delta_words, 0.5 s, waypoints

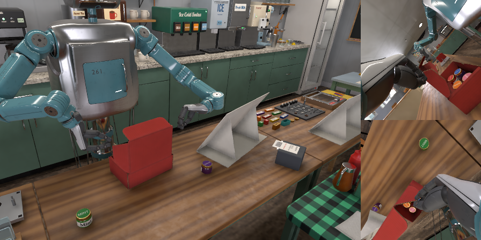R -251 483 786, 80 37 47, -32 93 -20, 2, tips 16 37 124, 21 54 126, 4 54 126. L 23 507 981, -46 75 -48, 65 65 39, 0, tips 14 -47 123, 21 -52 125, 3 -48 124. Base. Camera 706, 2 44 90, 100 -4 0

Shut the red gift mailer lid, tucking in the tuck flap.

R right 40 down 23 near 24 tipnear 3 ccw 4 tipleft 1 close 2t501519493i499485495m501492497 L left 4 down 13 near 13 ccw 2 tipleft 8 open 1t505476488i499519491m502506497
